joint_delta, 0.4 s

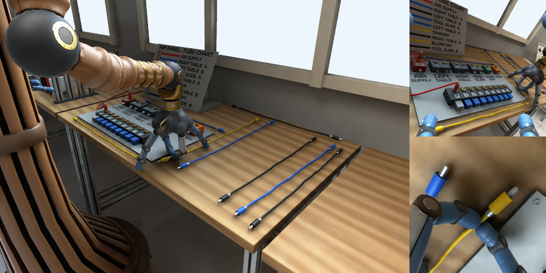R joints -52 -39 30 110 19 -75 -56, 303 -317 7, 0 0 -100, 19 98 0, 0, tips 0 -9 164, 129 0 170, 0 10 164, -129 0 169. L joints 13 -56 33 98 126 -90 34, 122 296 245, 84 -55 2, -19 -26 95, 195, tips 0 110 179, 110 0 179, 0 -109 179, -109 0 179. Torso joints 622. Camera -220 -1006 505, 63 64 -44, 72 -70 0

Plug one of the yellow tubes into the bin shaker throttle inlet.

R502493504524504481502500t500505496i492500504m501492495r508500504 Lt500501500i500500500m500500500r499500500
